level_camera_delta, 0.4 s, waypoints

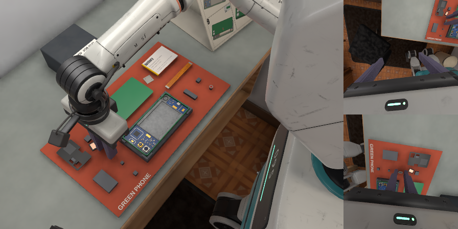R -135 677 311, 0 100 0, -79 0 61, 22. L -135 474 -6, 0 100 0, 37 0 93, 128. Camera 709, 2 86 51, 100 -2 0

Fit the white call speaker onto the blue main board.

R500504500500500500487 L500500501500500500500
